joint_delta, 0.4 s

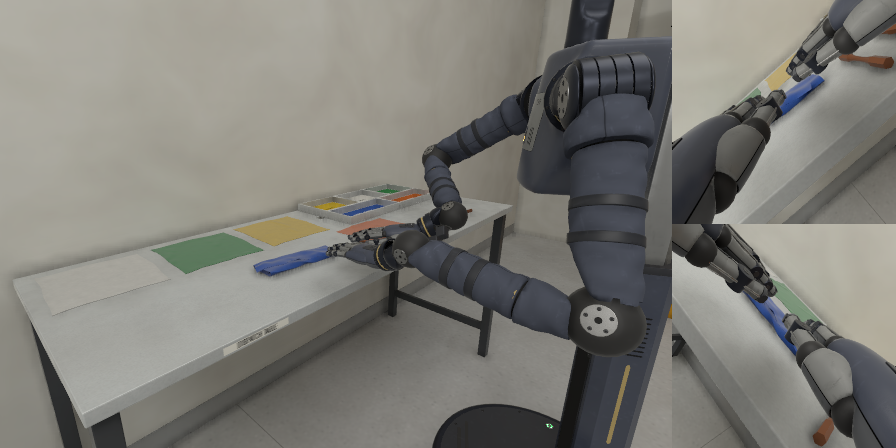R joints 58 24 -116 114 -14 -90 111, 440 -28 821, 40 3 -91, 91 7 41, 30, tips 56 104 74, 27 143 97, 4 153 102, -18 145 97, -40 123 85. L joints -5 27 -21 114 36 -37 -14, 466 109 824, 32 -25 -91, -72 56 -40, 30, tips 56 -104 75, 27 -144 97, 5 -153 102, -18 -145 97, -40 -123 85. Torso joints 735. Base. Camera 270 910 1211, 29 -91 -29, -95 -30 0

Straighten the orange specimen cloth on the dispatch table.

R500500500501499498500501t500500500i500500500m500500500r500499500 L499499500501498500500499t500500500i500500500m500500500r500500500l500500500 B491501360
